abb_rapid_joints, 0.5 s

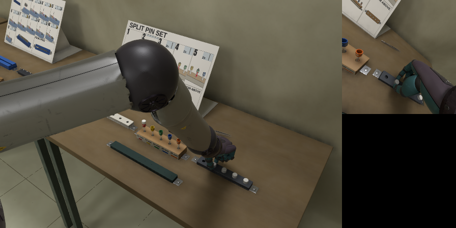R joints 22 81 25 71 -4 -4 -36, 700 -11 26, 6 2 -100, 96 26 6, 5, tips 15 33 125, 16 62 125, 6 44 74, -10 40 66, -21 39 59. Torso joints 837. Base. Camera 181 -442 725, 50 62 -61, 78 -63 0
MoveAbsJ [21.8,81.1,24.8,71.0,-4.0,-4.4,-36.2], vmax, fine, tool0;
g_MoveTo 5.1;
Set_thumb [15.3,32.8,124.5];
Set_index [15.5,61.9,125.2];
Set_middle [6.5,43.8,74.0];
Set_ring [-9.7,39.8,66.0];
Set_little [-21.2,39.3,59.4];
Set_torso [837.4];
Set_base [0.0,0.0,0.0];

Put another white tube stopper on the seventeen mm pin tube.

MoveAbsJ [20.6,77.4,23.7,74.1,-2.4,-4.6,-34.9], vmax, fine, tool0;
g_MoveTo 0.2;
Set_thumb [16.6,45.8,120.3];
Set_index [17.5,49.8,121.5];
Set_middle [6.5,43.8,71.1];
Set_ring [-9.7,39.9,63.0];
Set_little [-21.2,39.3,57.5];
Set_base [-0.2,0.0,0.0];
